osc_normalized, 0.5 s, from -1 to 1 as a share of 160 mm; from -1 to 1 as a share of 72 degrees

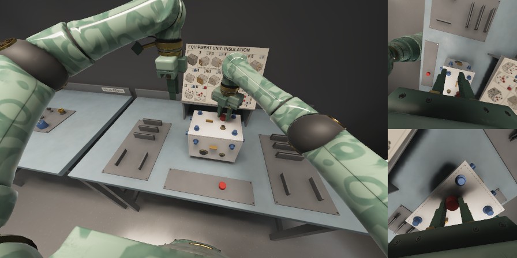R 587 -36 204, 0 0 -100, -51 -86 0, 29. L 506 150 346, 0 1 -100, 100 1 0, 28. Base. Camera 129 15 574, 69 12 -71, 18 -98 0

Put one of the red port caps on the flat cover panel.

[0.001, -0.001, -0.005, 0.000, 0.000, -0.821, 0.99, 0.000, 0.000, 0.000, 0.000, 0.000, 0.000, 0.49, 0.000, 0.000, 0.000]
